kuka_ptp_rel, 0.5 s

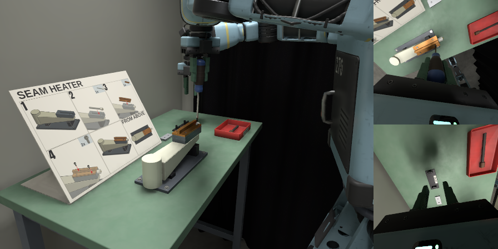R joints 100 36 -105 60 -81 80 -61, 578 -338 1010, 0 0 -100, -99 12 0, 36. L joints 106 -5 -92 66 -81 91 26, 459 -84 1116, 1 0 -100, -70 -71 -1, 29. Torso joints 520. Base. Camera 206 681 1239, 34 -88 -33, -93 -36 1

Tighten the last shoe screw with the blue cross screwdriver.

L: PTP_REL {A1 1.45, A2 -0.92, A3 -2.26, A4 -1.21, A5 2.41, A6 -1.24, A7 59.96}
L: GRIP(0.2)
